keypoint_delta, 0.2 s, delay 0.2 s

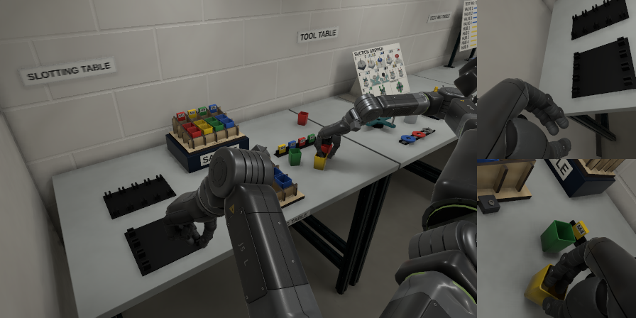R 316 572 944, 1 100 0, -89 1 45, 10, tips 15 35 125, 24 59 126, 6 60 125, -10 40 66, -21 39 59. L -83 431 406, 0 100 0, 87 0 -49, 10, tips 15 -34 125, 24 -59 125, 6 -59 126, -10 -40 66, -21 -39 60. Base. Camera 634, -1 53 85, 100 1 0

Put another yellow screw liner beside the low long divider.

R500507499505501499497501503t500500500i500500500m500500500r500501499l500500499 L500500500496500502504500498t500500500i500500500m500500500r500500500l500500500 B500500500
